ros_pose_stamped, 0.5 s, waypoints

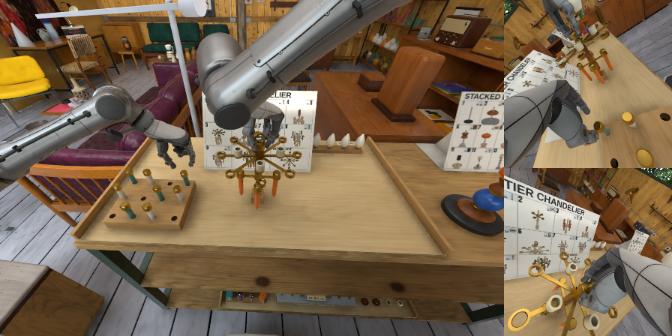R 553 2 1041, 0 1 -100, 69 -72 -1, 20, tips 16 32 134, 26 68 135, 7 67 135, -12 47 60. L 582 246 937, 0 0 -100, -26 97 0, 21, tips 14 -25 135, 16 -78 136, 7 -47 80, -11 -44 71. Base. Camera 138 6 1335, 74 3 -67, 4 -100 0
right_pose: {position: {x: 0.5532, y: 0.0022, z: 1.0412}, orientation: {x: -0.928, y: -0.373, z: -0.003, w: 0.006}}
right_gripper: {position: 0.0197}
right_thumb: {thumb_x: 0.0155, thumb_y: 0.0319, thumb_z: 0.1341}
right_index: {index_x: 0.0255, index_y: 0.0685, index_z: 0.1355}
right_middle: {middle_x: 0.0069, middle_y: 0.0673, middle_z: 0.1346}
right_ring: {ring_x: -0.0115, ring_y: 0.0469, ring_z: 0.0603}
left_pose: {position: {x: 0.5821, y: 0.2462, z: 0.9372}, orientation: {x: 0.130, y: -0.992, z: -0.001, w: 0.000}}
left_gripper: {position: 0.0213}
left_thumb: {thumb_x: 0.0143, thumb_y: -0.0247, thumb_z: 0.1345}
left_index: {index_x: 0.0160, index_y: -0.0776, index_z: 0.1359}
left_middle: {middle_x: 0.0069, middle_y: -0.0469, middle_z: 0.0800}
left_ring: {ring_x: -0.0107, ring_y: -0.0435, ring_z: 0.0709}
base: {forward: 0.0000, left: 0.0000, turn_left: 0.000}

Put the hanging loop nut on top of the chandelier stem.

right_pose: {position: {x: 0.5519, y: 0.0039, z: 1.0403}, orientation: {x: -1.000, y: -0.004, z: -0.001, w: -0.003}}
right_gripper: {position: 0.0203}
right_thumb: {thumb_x: 0.0155, thumb_y: 0.0311, thumb_z: 0.1340}
right_index: {index_x: 0.0254, index_y: 0.0693, index_z: 0.1351}
right_middle: {middle_x: 0.0069, middle_y: 0.0680, middle_z: 0.1349}
right_ring: {ring_x: -0.0105, ring_y: 0.0454, ring_z: 0.0605}
left_pose: {position: {x: 0.5821, y: 0.2460, z: 0.9379}, orientation: {x: 0.130, y: -0.992, z: 0.002, w: -0.001}}
left_thumb: {thumb_x: 0.0140, thumb_y: -0.0248, thumb_z: 0.1345}
left_index: {index_x: 0.0167, index_y: -0.0779, index_z: 0.1358}
left_middle: {middle_x: 0.0067, middle_y: -0.0470, middle_z: 0.0795}
left_ring: {ring_x: -0.0107, ring_y: -0.0437, ring_z: 0.0705}
base: {forward: 0.0000, left: 0.0001, turn_left: -0.001}
